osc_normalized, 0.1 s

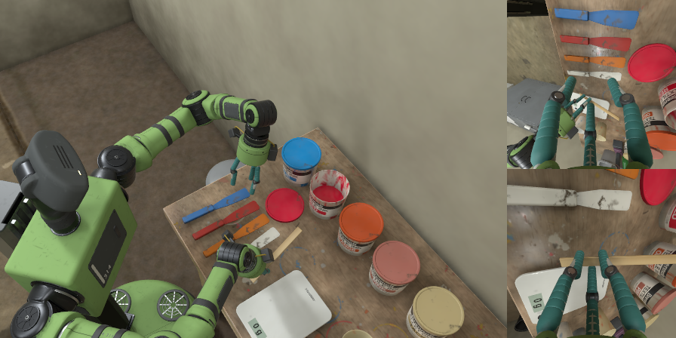R 484 112 73, 22 35 -91, 7 93 37, 27. L 400 290 200, -13 -31 -94, 25 91 -34, 56. Camera 596 -404 1295, -14 56 -82, 98 22 -2

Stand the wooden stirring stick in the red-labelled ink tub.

[-0.013, -0.020, 0.048, 0.099, -0.060, 0.024, 1.00, 0.101, -0.085, 0.067, -0.052, 0.009, -0.037, -0.04]
